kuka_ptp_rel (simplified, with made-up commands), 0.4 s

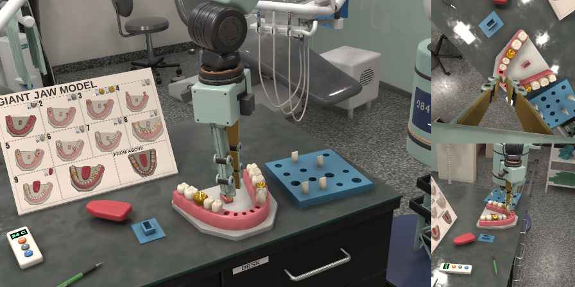R joints -10 49 94 0 38 57, 847 139 125, -3 0 -100, -74 -68 2, 19. Torso joints 155. Base. Camera 1235 996 689, -35 -83 -45, -91 42 -6

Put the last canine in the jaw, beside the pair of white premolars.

PTP_REL {A1 0.03, A2 1.76, A3 -0.39, A4 0.08, A5 -1.41, A6 0.71}
GRIP(0.0)
